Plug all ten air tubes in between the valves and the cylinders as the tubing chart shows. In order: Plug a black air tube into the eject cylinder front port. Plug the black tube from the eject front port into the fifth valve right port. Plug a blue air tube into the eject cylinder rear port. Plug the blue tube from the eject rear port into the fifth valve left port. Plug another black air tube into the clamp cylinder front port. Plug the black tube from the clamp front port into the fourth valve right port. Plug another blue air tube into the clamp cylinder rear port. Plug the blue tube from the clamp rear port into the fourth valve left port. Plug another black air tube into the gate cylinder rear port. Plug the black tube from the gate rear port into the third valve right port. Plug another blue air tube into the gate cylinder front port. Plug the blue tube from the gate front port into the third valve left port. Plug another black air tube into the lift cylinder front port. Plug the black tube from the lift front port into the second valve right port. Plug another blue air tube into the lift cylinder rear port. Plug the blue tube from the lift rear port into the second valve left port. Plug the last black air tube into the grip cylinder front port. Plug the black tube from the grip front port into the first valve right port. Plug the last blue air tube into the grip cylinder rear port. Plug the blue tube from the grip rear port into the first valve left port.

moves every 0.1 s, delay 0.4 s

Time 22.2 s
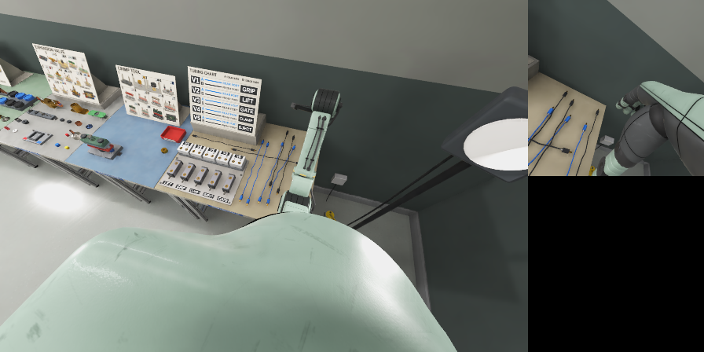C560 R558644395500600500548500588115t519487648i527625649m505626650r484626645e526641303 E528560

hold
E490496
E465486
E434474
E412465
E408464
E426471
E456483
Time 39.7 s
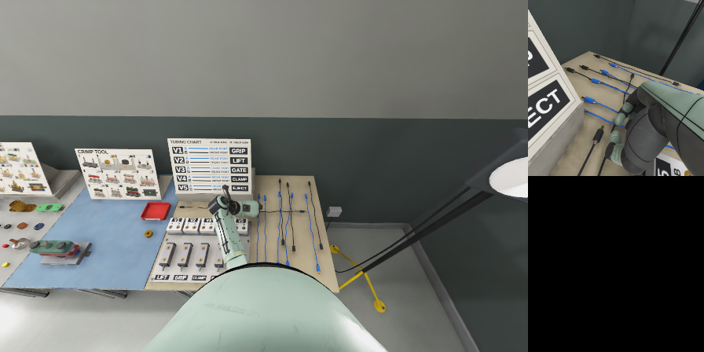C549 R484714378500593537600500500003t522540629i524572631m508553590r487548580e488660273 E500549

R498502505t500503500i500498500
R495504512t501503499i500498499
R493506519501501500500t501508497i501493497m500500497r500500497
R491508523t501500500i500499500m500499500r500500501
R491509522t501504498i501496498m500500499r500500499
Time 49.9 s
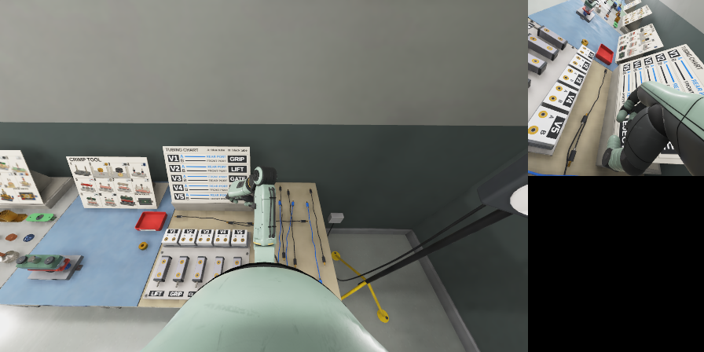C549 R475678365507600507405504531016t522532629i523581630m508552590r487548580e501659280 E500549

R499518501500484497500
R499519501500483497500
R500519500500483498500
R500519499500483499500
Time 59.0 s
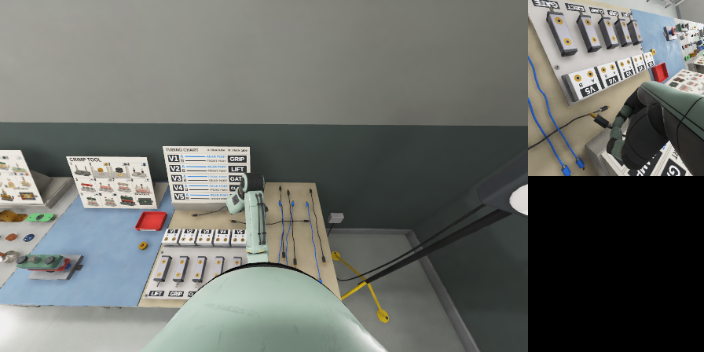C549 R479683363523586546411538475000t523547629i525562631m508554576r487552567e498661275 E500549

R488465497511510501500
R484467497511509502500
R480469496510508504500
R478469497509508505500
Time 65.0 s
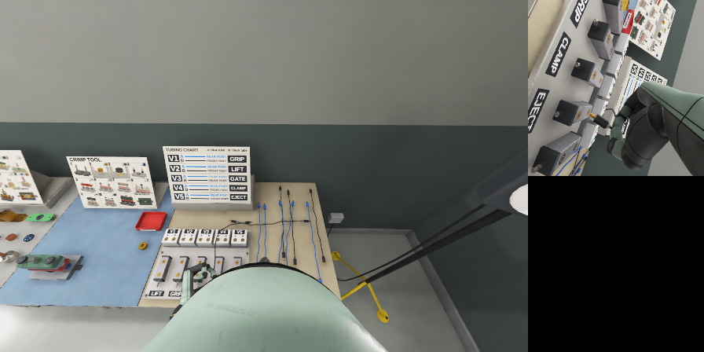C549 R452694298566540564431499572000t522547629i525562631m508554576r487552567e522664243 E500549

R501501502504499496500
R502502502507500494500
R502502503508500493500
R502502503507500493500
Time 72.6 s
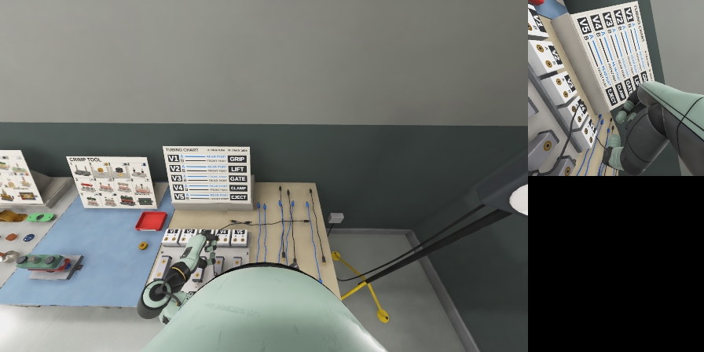C549 R453678315553580527491473596013t522534628i523579631m508552589r487548580e506666241 E500549

R511499529502514511500
R511499530503514511500
R511499530503514511500
R512499530503513511500
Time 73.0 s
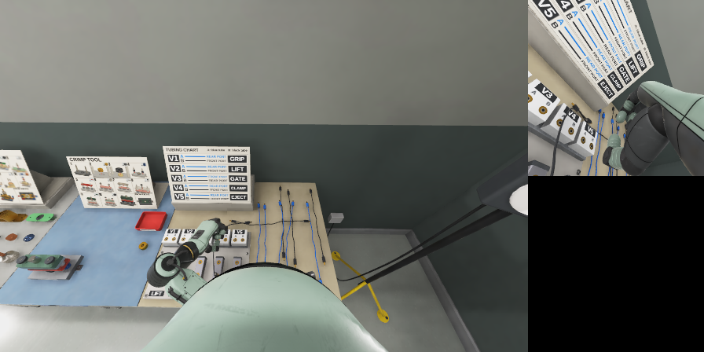C549 R458678326543588518516473595013t522534628i523579631m508552589r487548580e500666243 E500549

R512499532503513511500
R512500533503514511500
R512501532503514511500
R511506529502513510500
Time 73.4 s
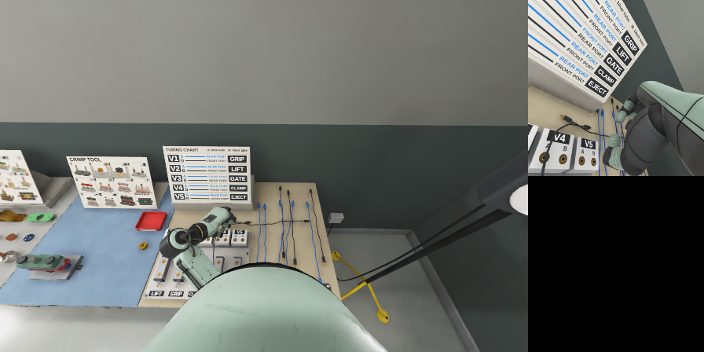C549 R462678339530594512541475588013t522534628i523579631m508552589r487548580e494665250 E500549

R508517523500512509500
R506528516498511508500
R503539508496510507500
R501545503495509506500
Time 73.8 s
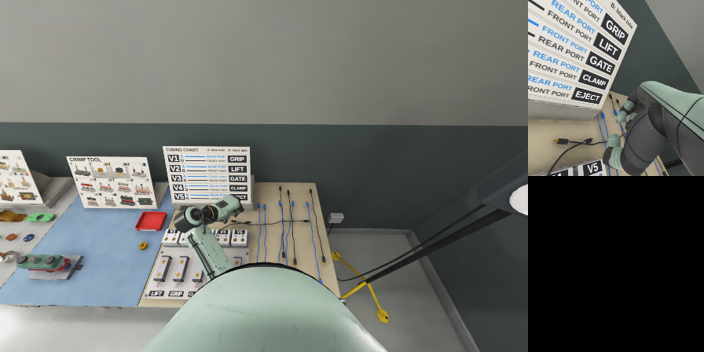C549 R467678353516598511562481576013t522534628i523579631m508552589r487548580e489664258 E500549

R500545501495507505500
R499541500497504503500
R499535500499502501500
R499528500
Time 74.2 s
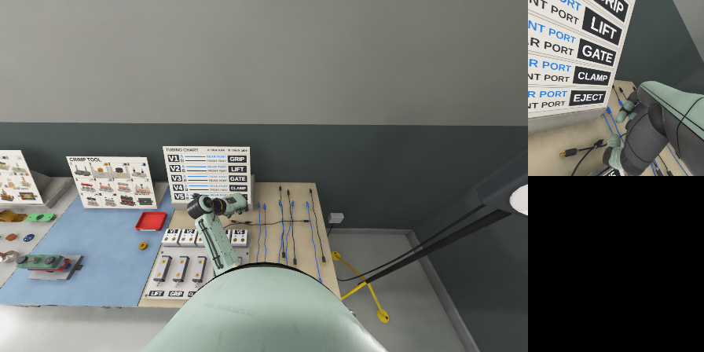C549 R469690361504600506577493564013t522534628i523579631m508552589r487548580e488663264 E500549

R500518500
R501510499
R501504499
hold
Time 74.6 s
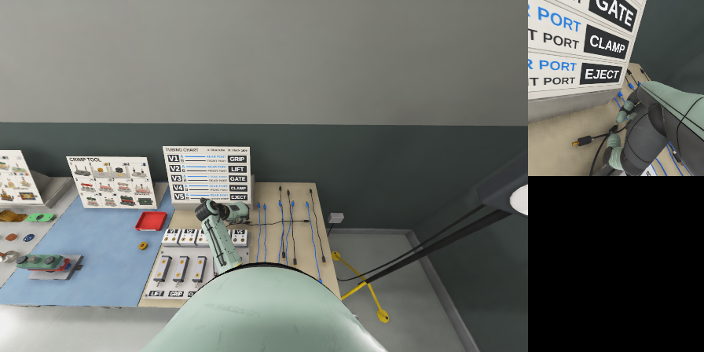C549 R469709361500600500581500558013t522534628i523579631m508552589r487548580e488663265 E500549

hold
R498505501
R497510502499499500500
R497513503
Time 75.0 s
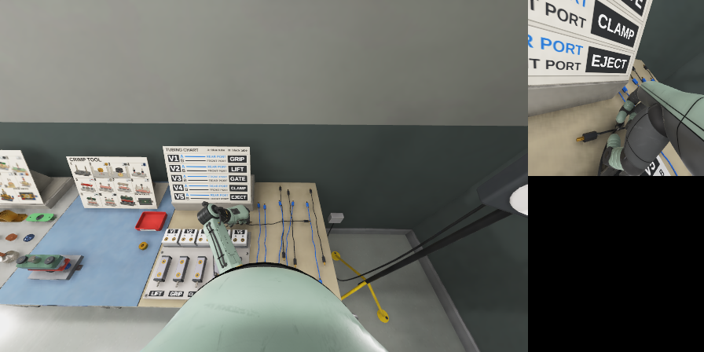C549 R469714361500600500581500558013t522534628i523579631m508552589r487548580e489663264 E500549

R498514502
R499513501
R500510500
R500506500
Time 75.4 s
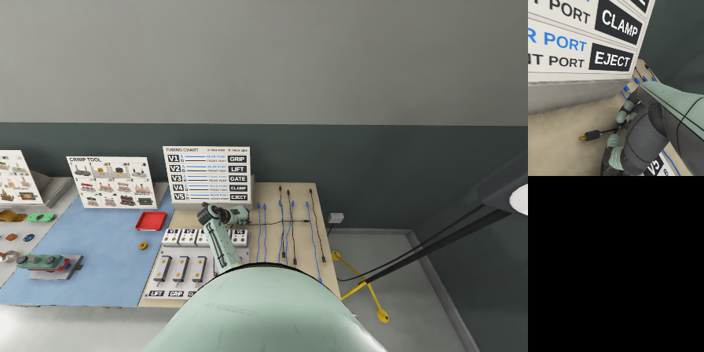C549 R468717361500600500581500559013t522534628i523579631m508552589r487548580e488663265 E500549

R500504500
R500502500
hold
hold
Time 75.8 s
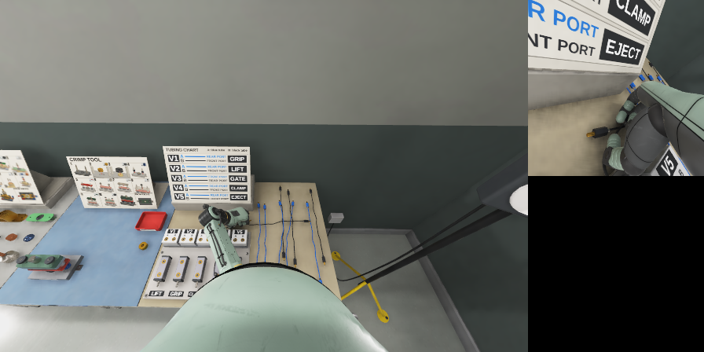C549 R468722362500600499581500559013t522534629i523579631m508552589r487548580e488662266 E500549

Rt500503500i500496500
Rt500504500i501495500
Rt500504500i501495500
Rt500503500i501495500
Rt500502500i500495500
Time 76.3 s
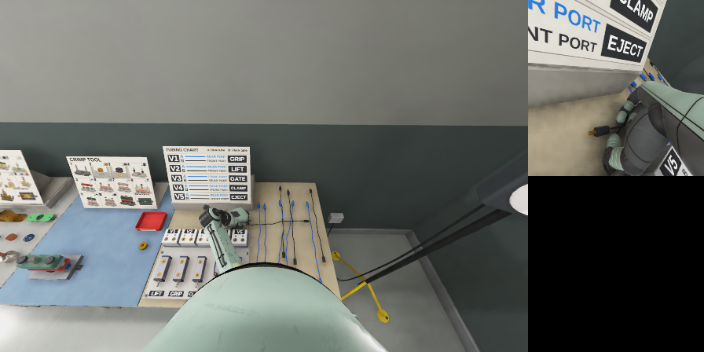C549 R468723362500600500581500559013t522534629i523579631m508552589r487548580e488662266 E500549

Rt500502500i500495500
Rt500502500i500495500
Rt500503500i501495500
Rt500504500i501495500
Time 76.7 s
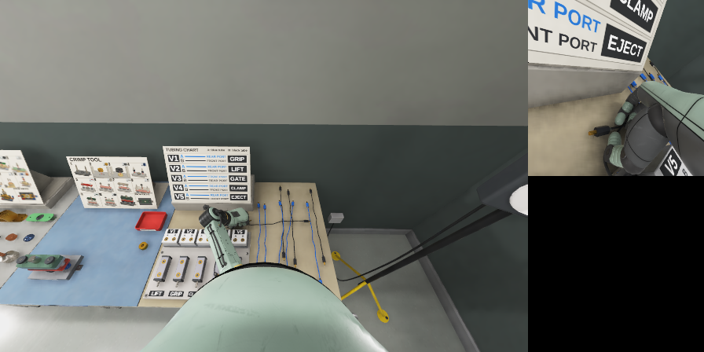C549 R468723362500600500581500559006t522538629i524572631m508552589r487548580e488662266 E500549

Rt500505500i501495500
Rt500505500i501495499
Rt500505500i501495499
Rt500505499i500495498
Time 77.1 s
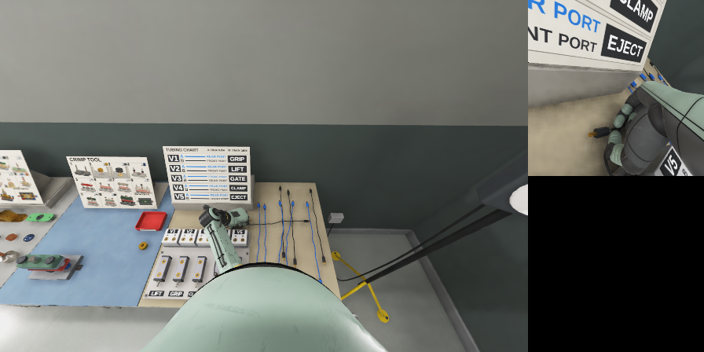C549 R468723362500600500581500559000t522540629i525567631m508552589r487548580e488662266 E500549

Rt500505500
Rt500505499
Rt500505499
Rt500506499
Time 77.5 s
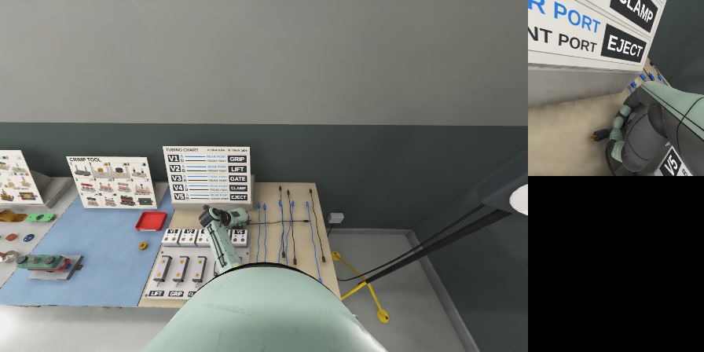C549 R468723362500600500581500559000t522545629i526561631m508552589r487548580e488662266 E500549

hold
Rt501506499
Rt502505496i501496497
R501501500t504514491i503488492m500500497r500501497
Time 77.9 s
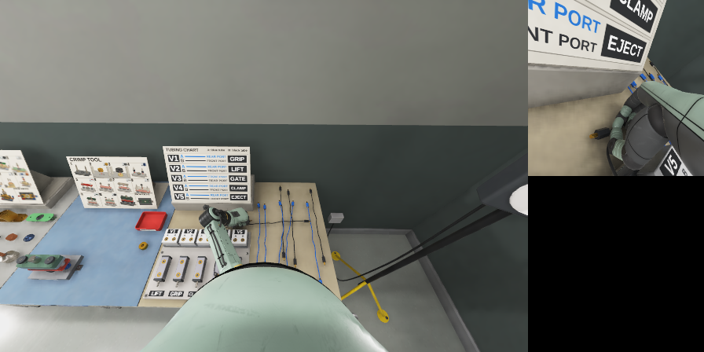C549 R468723362500600500581500559000t522548630i525561631m508552589r487548580e488662266 E500549

Rt505522485i505481486m500500496r500500496
Rt505524484i505479484
Rt505523485m500500496r500500497
Rm500500496r500500497
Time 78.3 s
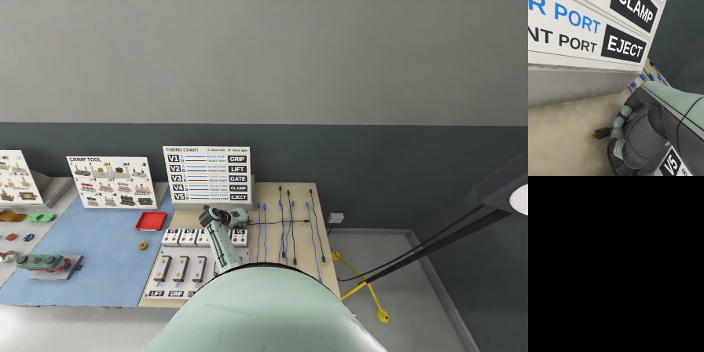C549 R468723362500600500581500559000t521548630i525562631m508552589r487548580e488662266 E500549

R500499500m500500496r500500497
R500497500m500500496r500501497
R500493500m500500496r500501497
R500487500i505479485m500500496r500501497
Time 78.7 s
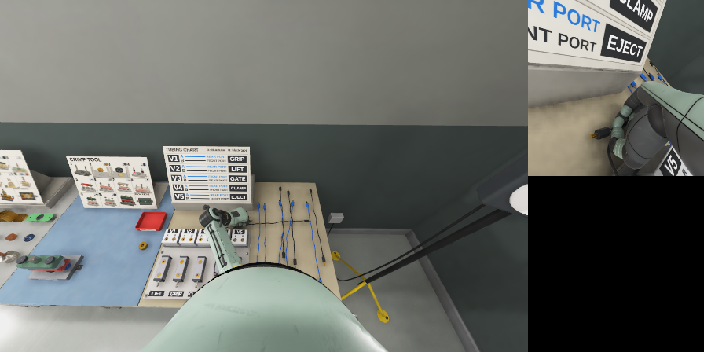C549 R468723362500600500581500559000t521550629i525561630m508552584r487548575e488662266 E500549

R500480500m500501497r500501497
R500474500m500501498r500501497
R500473500m500501498r500501498
R500474501r500502499
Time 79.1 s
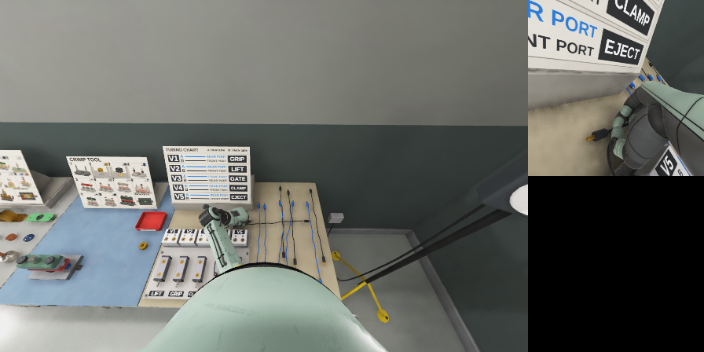C549 R468721362500600500581500559000t521550629i525561630m509553579r487549571e488662265 E500549

R500480501
R500487500t503511494i502491495m500500502r500500501
R500493500m500499504r500499503
Rt503512493i502490494m500499504r500498503
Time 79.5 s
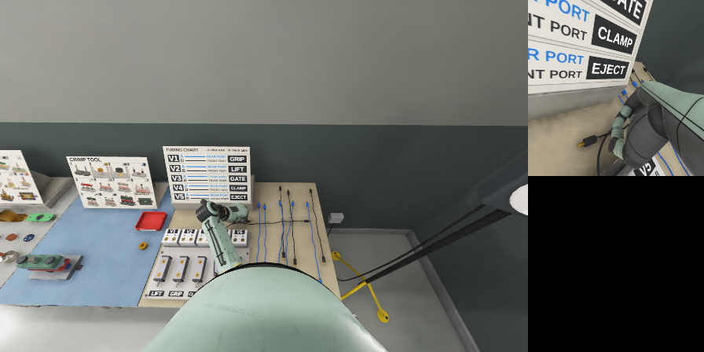C549 R468710362500600500581500559000t521550629i525561630m509554576r487551568e488662266 E500549

Rt503513493i501489493
Ri501490494m500500502r500499501
Ri502489493r500500501
Rt503511494i500491494
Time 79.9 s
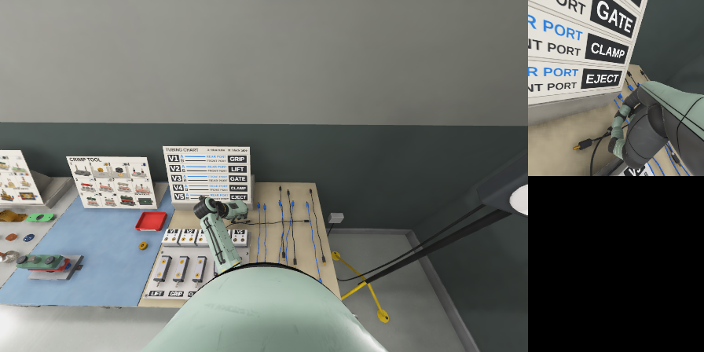C549 R468704362500600500581500559000t521549629i526561630m509553578r487551570e488662266 E500549

Rt502510494i499492495r500500501
Rt503510494m500500501
Rt503512493i501490494
Rt504515491i503487491m499500500
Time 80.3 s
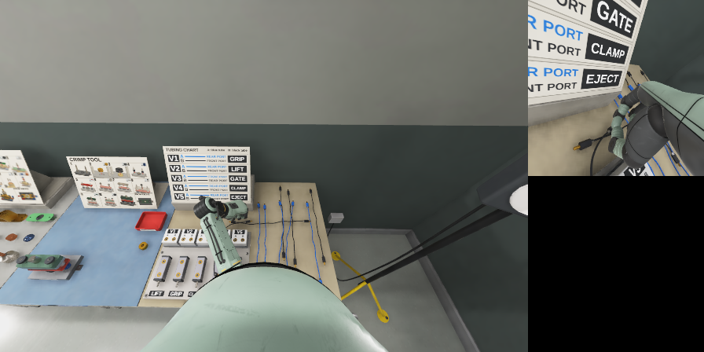C549 R468705362500600500581500559000t521550629i527561630m509553581r487550571e487662266 E500549

Ri503487492m500500499r500500499
hold
Rt504514492m500500499
Ri503488492
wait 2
Ri503487492
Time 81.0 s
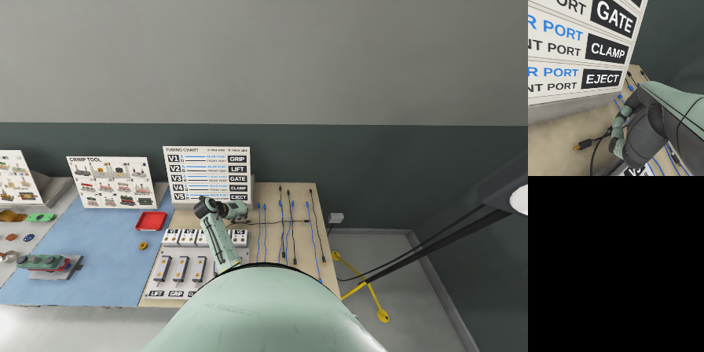C549 R468705362500600500581500559000t520550629i525562630m508553580r487550571e487662267 E500549

hold
Ri503488492
hold
hold
Ri503487492
hold
Ri503488492
hold
hold
Ri503487492
hold
Ri503488492
hold
hold
Ri503487492
hold
Ri503488492
hold
hold
Ri503487492
hold
Ri503488492
hold
hold
Ri503487492
hold
Ri503488492
hold
hold
Ri503487492
hold
Ri503488492
hold
hold
Ri503487492
hold
Ri503488492
hold
hold
Ri503487492
hold
Ri503488492
hold
hold
Ri503487492
hold
Ri503488492
hold
hold
Ri503487492
hold
Ri503488492
hold
hold
Ri503487492
hold
Ri503488492
hold
hold
Ri503487492
hold
Ri503488492
hold
hold
Ri503487492
hold
Ri503488492
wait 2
Ri503487492
R500499500500499500500t504513492i503489493
R502497501500498501500t503503496i501498497m500500503r500499503
R505494501499495502500t502492499i499510499m500500506r500499507
R508490502498491503500t501487501i498514500m500500505
R510487503498488503500t501488502r500500506
R512485504499485503500t500493501m500500503r500500503
R512483505500483503500
R512483505500483502500m500500503
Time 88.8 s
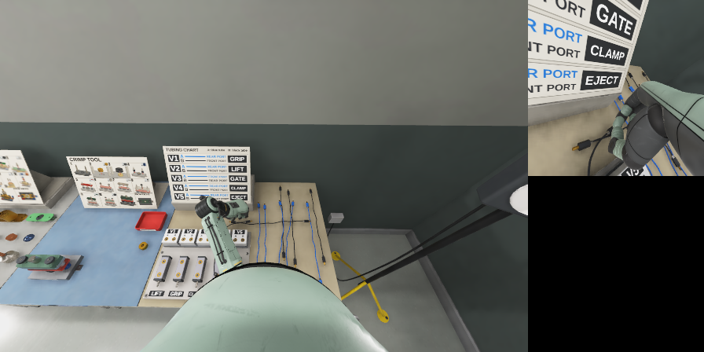C549 R469703362499600499578502562000t521548628i525564629m508553583r487549574e489662266 E500549

R512483504501483501500m500500502
R512483504502483500500
R512483504502483499500
R512483504503484499500
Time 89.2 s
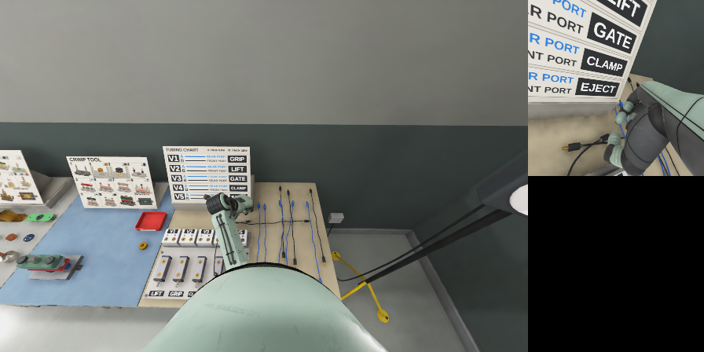C549 R474696364494600496562506578008t522537629i524576630m508553587r487549580e492663263 E500549

R512484504504484498500
R511484504504484497500
R511486504504484496500
R510488504504484496500
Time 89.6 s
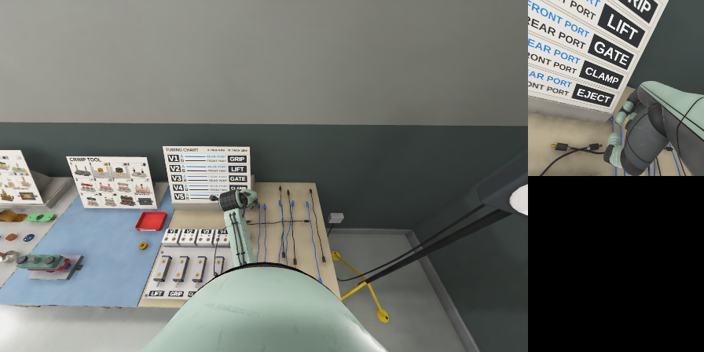C549 R479689366495600497540505592009t522537629i524576630m508552589r487549580e495664262 E500549

R508493503504484496500
R506500503502484495500
R503509502500484495500
R500514501499484495500
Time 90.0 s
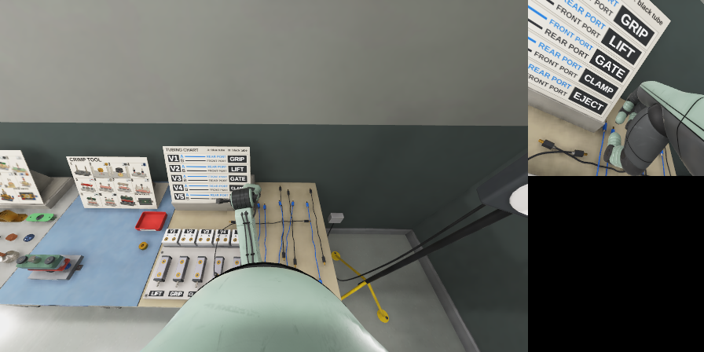C549 R484682368500600502515498599009t522537629i524576630m508552589r487549580e498664261 E500549

R500517500499484495500
R500518500500484495500
R500519499500484495500
R500519499500484496500
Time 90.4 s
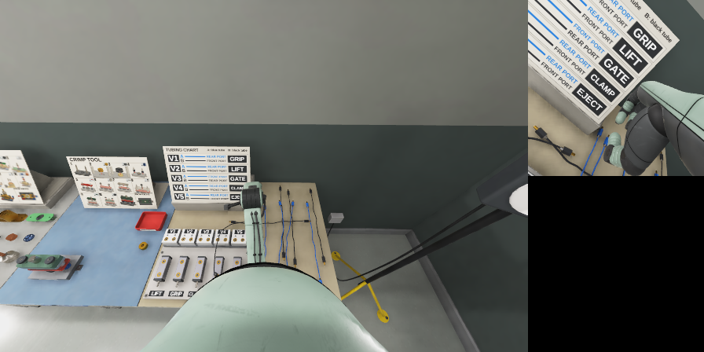C549 R487682369506600506490495599009t522537629i524576630m508552589r487549580e499664260 E500549

R499520500500484497500
R499522500500486497500
R500524500501488497500
R500528500501492498500
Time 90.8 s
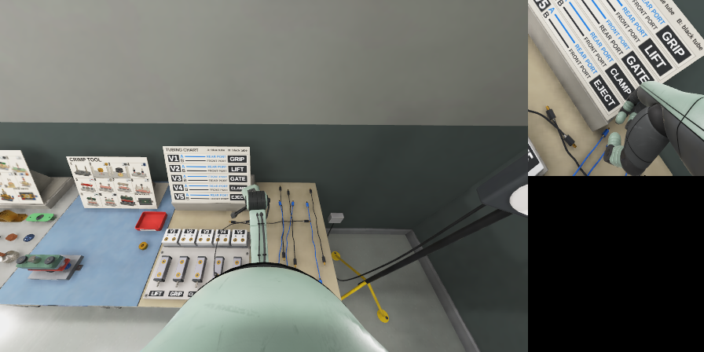C549 R487690369513599507465498594009t522537629i524576630m508552589r487549580e500665259 E500549

R499529500501495499500
R499528500
R500523499
R500516499
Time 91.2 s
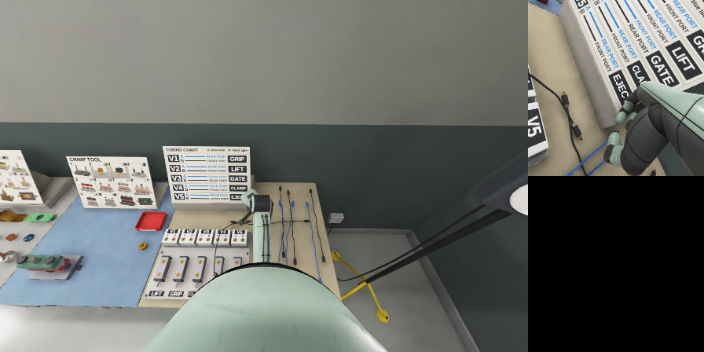C549 R487700369516598511445500583009t522537629i524576630m508552589r487549580e500665258 E500549

R501510500
hold
hold
Ri500501501
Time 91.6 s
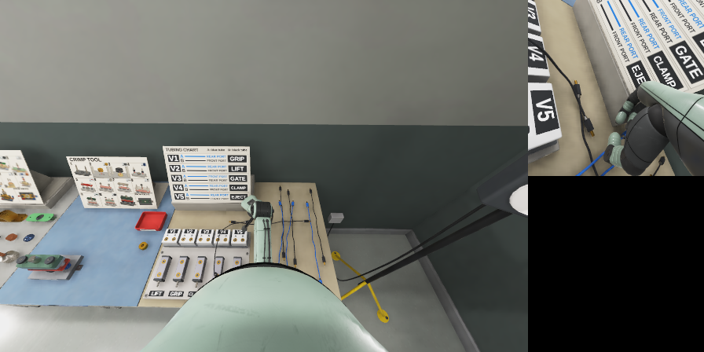C549 R487711369517598512441500581008t522537629i524576630m508552588r487549580e501665256 E500549

R500500501
R498502501499501500500i500502501
R495504499
R492508496499501500500
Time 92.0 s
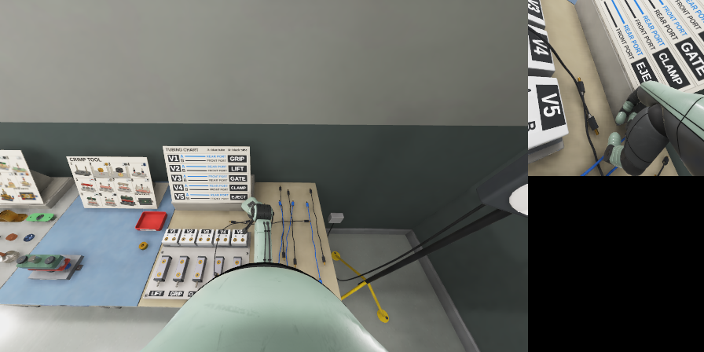C549 R487714369517598513441499581008t522537629i524575630m508552589r487549580e501665255 E500549

R487513492499501500500
R486514492499501499500i500499500
R490512495
R495510497i500499499
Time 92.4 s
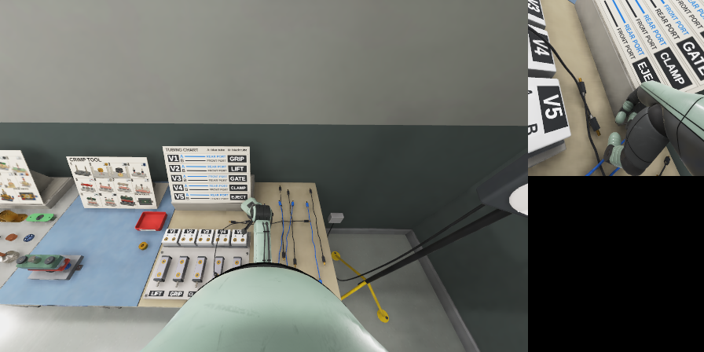C549 R486715369516598512442499581009t522537629i524577631m508552589r487548579e500665255 E500549

R498509498
R500508499
R500505500
R500503500
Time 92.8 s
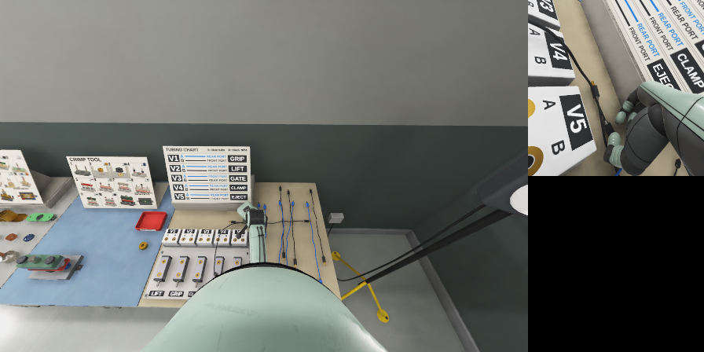C549 R481721366517598511443501582009t522537629i524576631m508553589r487549580e500665252 E500549

hold
hold
Ri500499500
Rt500504500i500496500
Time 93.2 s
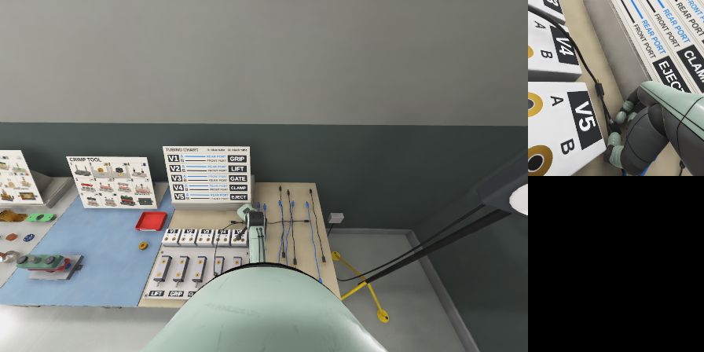C549 R481723366517598511443501582009t522536628i524576630m508553589r487549580e500665252 E500549

Ri500495500
hold
Ri501495500
Rt501497501i500499500
Rt501500500i501497499m500500499r500500499
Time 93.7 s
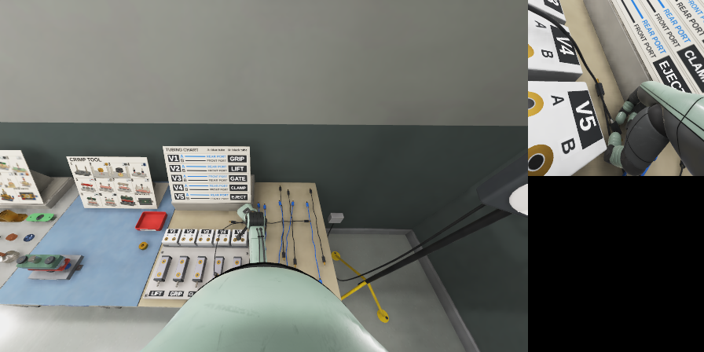C549 R481724366517598511443501582007t522538628i524574630m508552589r487549580e500665252 E500549

Rt501504498i501495497m500500496r500500496
Rt501507498i501493497
Rm500500496r500500496
Rt501507498i501495498m500500496r500500497
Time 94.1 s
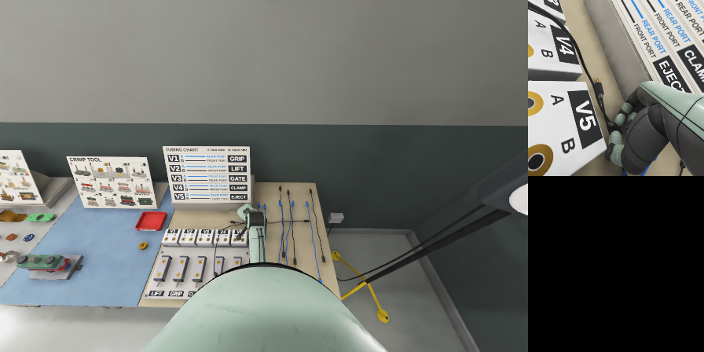C549 R481724366517598511443501582004t522539628i524571631m508553589r487549580e500665252 E500549

Ri501495498m500500496r500500497
Ri501494498m500500496r500500497
Rm500500496r500501497
Rt502507498r500501497
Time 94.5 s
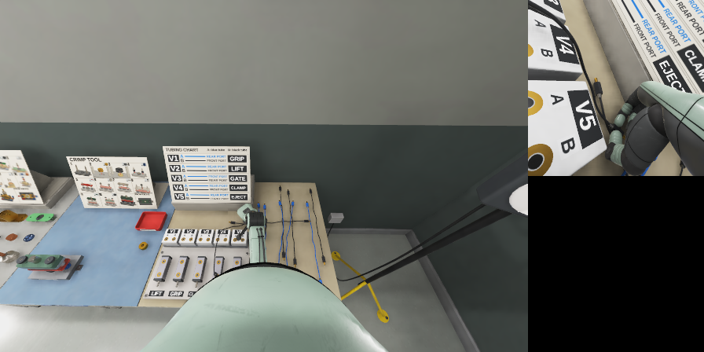C549 R481724366517598511443501582001t522540627i525568629m508553585r487549575e500665252 E500549

Rm500500497r500501497
Ri501494497m500501497r500501497
hold
R500501500
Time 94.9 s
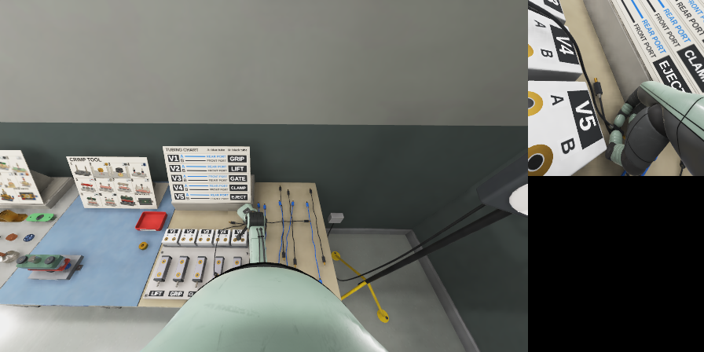C549 R481724366517598511443501582001t522540628i525567630m508553579r487549571e500665252 E500549

R500500500t501508497r500501499
R499497500
R497494500500498500500
R492493501500494500500
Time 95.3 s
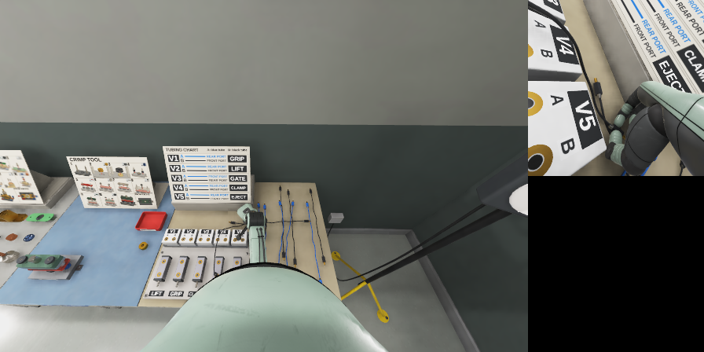C549 R481724366517598511443501582001t522540628i525567630m508554576r487550568e500665252 E500549

R488493502500491500500
R484494501500487500500
R481496501500484501500
R479497502499483501500
